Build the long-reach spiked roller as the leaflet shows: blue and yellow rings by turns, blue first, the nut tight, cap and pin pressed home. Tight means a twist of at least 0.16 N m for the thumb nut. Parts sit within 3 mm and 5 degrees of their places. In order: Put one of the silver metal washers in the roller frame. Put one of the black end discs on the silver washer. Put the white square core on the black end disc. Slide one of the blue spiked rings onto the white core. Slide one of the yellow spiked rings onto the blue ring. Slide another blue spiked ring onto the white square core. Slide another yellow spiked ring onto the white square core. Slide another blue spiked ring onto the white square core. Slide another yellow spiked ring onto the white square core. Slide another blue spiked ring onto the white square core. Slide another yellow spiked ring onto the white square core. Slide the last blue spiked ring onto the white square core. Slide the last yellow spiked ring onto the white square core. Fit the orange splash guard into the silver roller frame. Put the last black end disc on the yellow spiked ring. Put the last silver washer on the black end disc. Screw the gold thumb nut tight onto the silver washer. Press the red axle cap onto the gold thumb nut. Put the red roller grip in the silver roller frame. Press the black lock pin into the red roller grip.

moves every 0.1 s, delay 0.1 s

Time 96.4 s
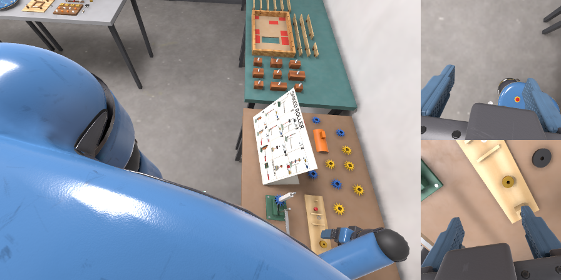C564 R616698241500600500588500453079e542651212 L407675333508591542598500482094e464651267

R502500487500503500500 B500501514
R501500488500502500500 B500501513
R501500489500502500500 B500501512
R501500491500502500500 B500501511
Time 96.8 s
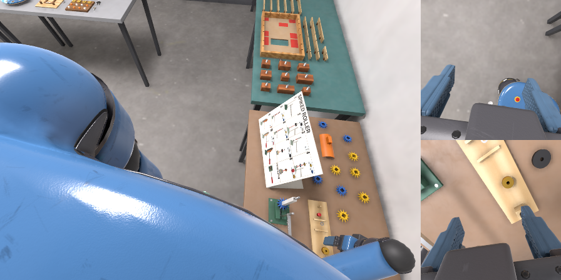C564 R617698236500600500586500450079e541651213 L407675333508591542598500482094e464651267

R501500492499502500500 B500500509
R501500493499502500500 B500500507
R501500494 B500501506
R501500496500501500500 B500501505
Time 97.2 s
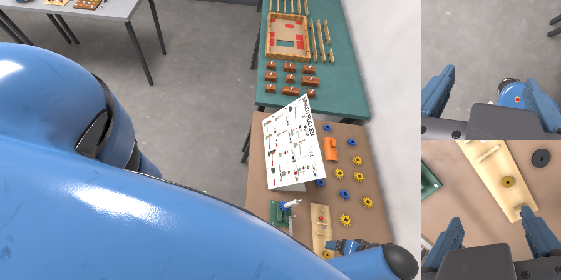C564 R617698233500600500585500448079e540651213 L407675333508591542598500482094e464651267

R500499498 B500500503
B500500502
R500500499
hold
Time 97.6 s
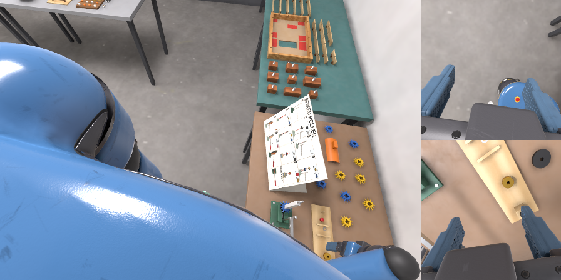C564 R617698232500600500585500447079e540651213 L407675333508591542598500482094e465651267

hold
hold
R508505505500501500500
R517510511501502499503
R525515516502502499500
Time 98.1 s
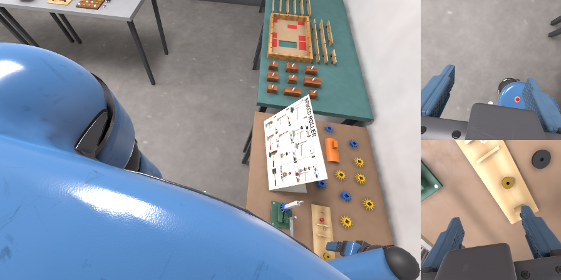C564 R620700234500600500584500446079e544651214 L407675333508591542598500482094e465651267

R529518519502502499496
R531519521502503499500
R530519521502503499500
R530519520502503498500
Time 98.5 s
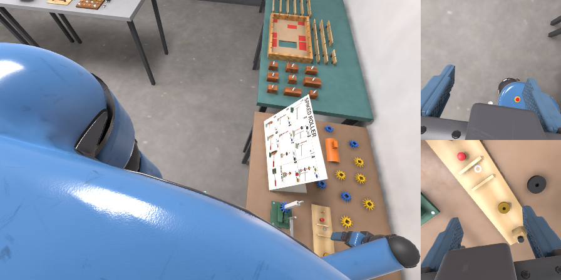C564 R632708242501600503582500443078e556651218 L407675333508591542598500482094e464651267

R530519520502503498496
R530518520502503498500
R530518520502503498500
R529520519502503499500
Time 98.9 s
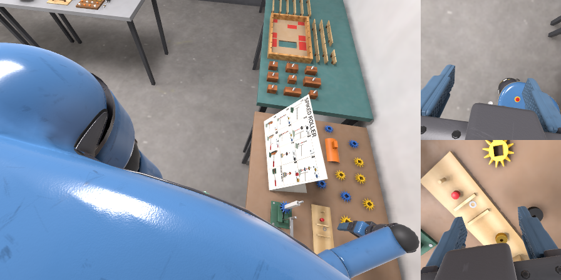C564 R646717251504600505579500439071e570649223 L407675333508591542598500482094e465651267

R528521519501503499500
R525525516
R522530513501500499503
R514531509
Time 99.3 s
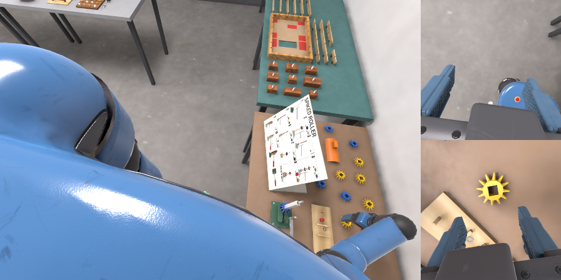C564 R657728259505600506577500436071e585644229 L407675333508591542598500482094e464651267

R508529505
R503521502
R500513501500500499495
R499508500
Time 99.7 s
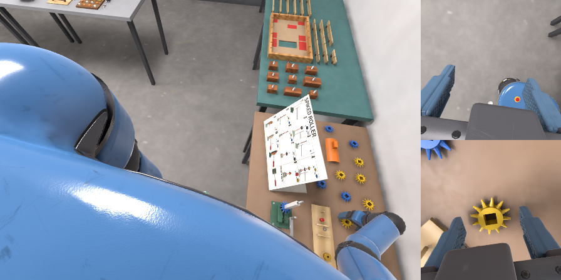C564 R661739261505600507577500437074e593640232 L407675333508591542598500482094e464651267

R500505500
R500502500500500500505
hold
R500500499
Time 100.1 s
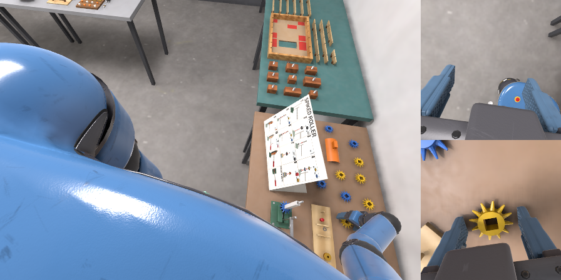C564 R661741261506600507577500437069e595639233 L407675333508591542598500482094e464651267

hold
hold
hold
R500500500500500500494
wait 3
R499500500500500500504
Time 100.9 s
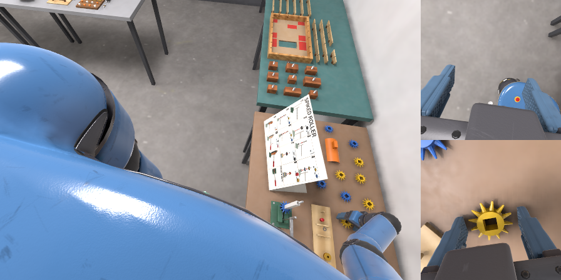C564 R661741261506600507577500437063e595639233 L407675333508591542598500482094e464651267

R499500500500500500504
R500499500500500500504
R500499500500500500504
R500500500500500500504
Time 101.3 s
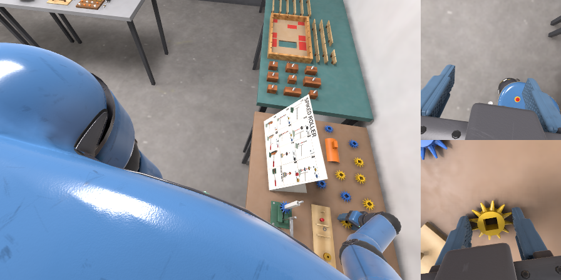C564 R661741261506600507577500437056e595639233 L407675333508591542598500482094e464651267

R500500500500500500504
hold
hold
R498489500
R495476501
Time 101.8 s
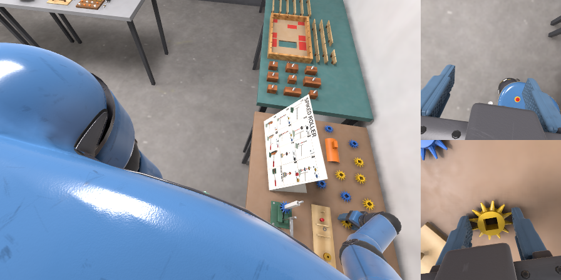C564 R660739261505600507577500437055e592640232 L407675333508591542598500482094e464651267

R492466501
R489460501
R484459502500497500500
R480462503501494500500
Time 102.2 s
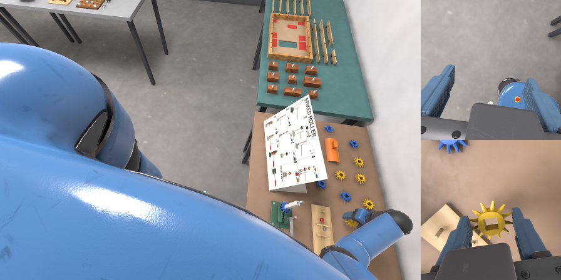C564 R656722262506600507579499438055e580646228 L407675333508591542598500482094e465651267

R475465504502492500500
R470468504502490500500
R467469504502489500500
R467468504502489500500
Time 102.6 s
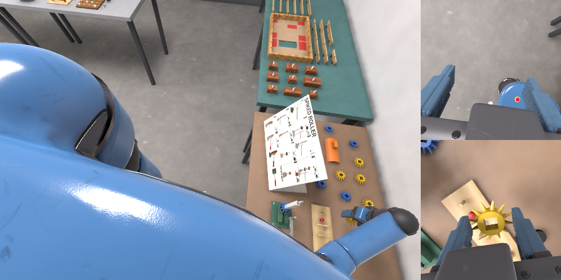C564 R643708264506599511586500450055e567650223 L407675333508591542598500482094e464651267

R467468504502489500500
R467469503502489499500
R467469504502489499500
R466469504502489500500
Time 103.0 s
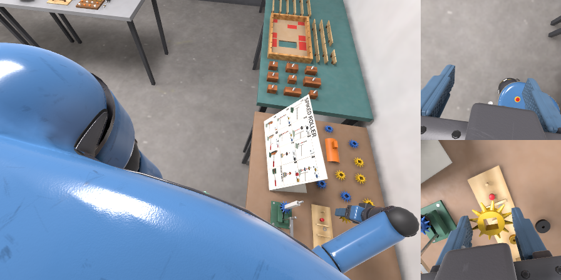C564 R628694265506599514594500465055e556651219 L407675333508591542598500482094e465651267

R466471504501490500500
R465474506501491500500
R463479509
R460484512501498501500
